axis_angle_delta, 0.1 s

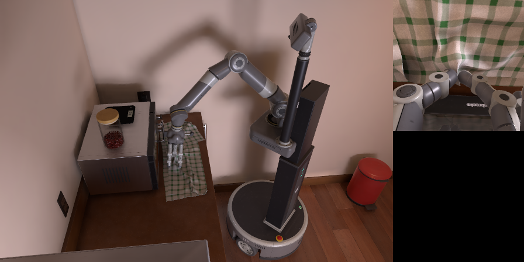R 434 518 978, 10 14 -98, -74 67 3, 0, tips 0 -14 177, 30 106 172, 0 9 179, -30 100 174. Camera -479 1373 2166, 50 -58 -64, -77 -64 -1

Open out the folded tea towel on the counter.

position: -0.2 -0.1 0.1; thumb: 0.0 0.8 -0.3; index: 0.0 0.6 -0.4; middle: 0.0 -1.2 -0.5; ring: 0.0 0.0 0.0
